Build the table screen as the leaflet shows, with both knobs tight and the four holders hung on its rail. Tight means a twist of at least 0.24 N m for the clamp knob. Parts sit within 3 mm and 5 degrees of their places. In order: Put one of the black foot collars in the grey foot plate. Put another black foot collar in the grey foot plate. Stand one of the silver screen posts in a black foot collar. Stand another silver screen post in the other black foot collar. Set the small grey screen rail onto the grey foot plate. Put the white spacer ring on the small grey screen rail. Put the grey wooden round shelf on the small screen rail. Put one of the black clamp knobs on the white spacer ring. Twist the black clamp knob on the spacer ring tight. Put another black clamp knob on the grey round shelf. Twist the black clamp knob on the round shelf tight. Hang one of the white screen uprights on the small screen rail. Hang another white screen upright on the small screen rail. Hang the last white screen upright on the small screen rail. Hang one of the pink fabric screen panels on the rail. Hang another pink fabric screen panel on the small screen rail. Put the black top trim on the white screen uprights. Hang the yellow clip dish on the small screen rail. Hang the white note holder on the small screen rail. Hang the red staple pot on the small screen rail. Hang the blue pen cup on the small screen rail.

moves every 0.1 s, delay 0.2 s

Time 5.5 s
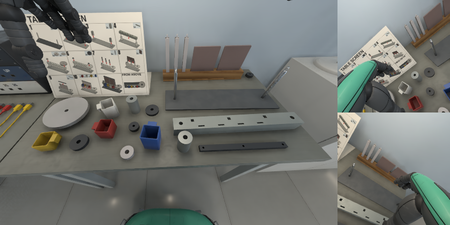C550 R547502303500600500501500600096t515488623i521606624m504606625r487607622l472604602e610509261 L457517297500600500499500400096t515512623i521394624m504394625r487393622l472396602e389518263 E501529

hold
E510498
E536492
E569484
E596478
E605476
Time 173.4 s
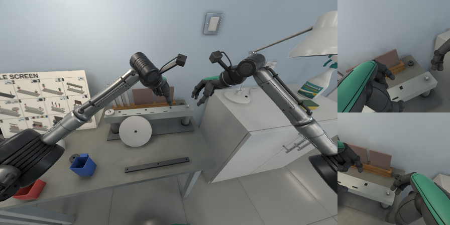C542 R534569354457590488491509599043t515520624i523580625m506576625r490540566l479539559e605563278 L502569356536593506513501401033t515486625i515420625m506457575r490460566l479461559e425559282 E492530

R491501487493503510500t500499500i501500500 L473493486499501503500
R490503489493504510500t500506499i500497499m500495499r500500499 L473494486
R490504489494503511500t500500499i500499500m501500500r500500501 L473494486500501502500
R490506489494503511500t500508499i499496500m500497499r500500499l500500499 L472496486499501503500
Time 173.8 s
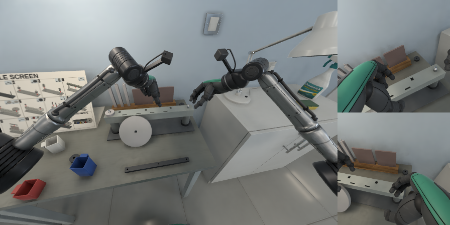C542 R530568348444581482494518598037t515521624i524574625m506572625r490540566l479539559e607565275 L491566350534594505512500401033t515486625i515419625m506457575r491460566l479461559e415558279 E492530

R490507490493503510500t500499500i500500501m500502500r500500501l500500501 L472497486499500503500
R489508491493503510500t500499501 L472499487499500503500
R489509491493503510500t500497501 L471501487499500503500
R489511491494504510500 L471502486499500503500e477497483
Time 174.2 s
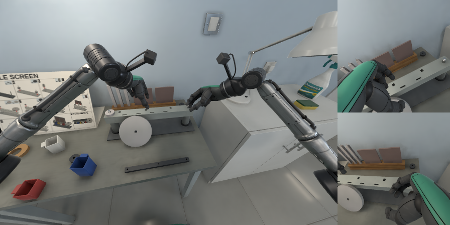C542 R526570344433572479495525597029t515526624i523570625m506570625r490540565l478539559e608568271 L481565345531595504512500401033t515486625i515419625m506457575r491460566l479461559e407558273 E492530

R489511492494504510500 L472501486499500503500e478496482
R489512493494503510500 L472500486500501504500
R488513493493503510500 L472500487500501504500
R487515493493503510500 L472501488499500503500
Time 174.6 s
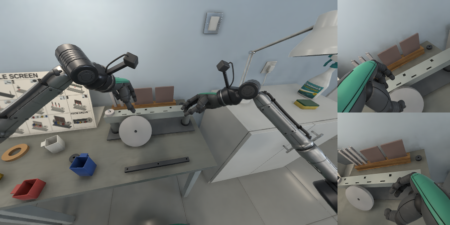C542 R520574340422557476496534594034t515523625i524571626m506572625r490540566l478539560e607573267 L467565339526596503512500401033t515486625i515419625m506457575r491460566l479461559e398557266 E492530

R487514494494504511500 L472500489499500503500
R487513495494504511500 L472500488499500503500
R487514496494504510500 L471502487499500503500
R486515497494503510500 L471502487499500503500
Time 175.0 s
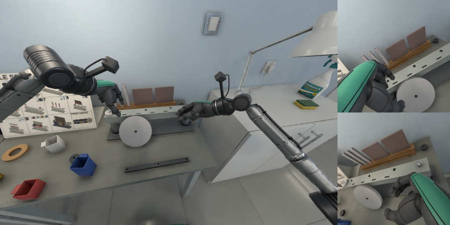C542 R515579337413543476495542591034t515523625i524571626m506572625r490540566l478539560e606578262 L455566334522598503511501401033t515486625i515419625m506457575r491460566l479461559e390556258 E492530

R485518499494503510500 L470503488499500503500
R484521502494503509500 L471502488500500503500
R484524504494503509500 L470503488500500503500
R483525506494503509500 L471504488499500503500
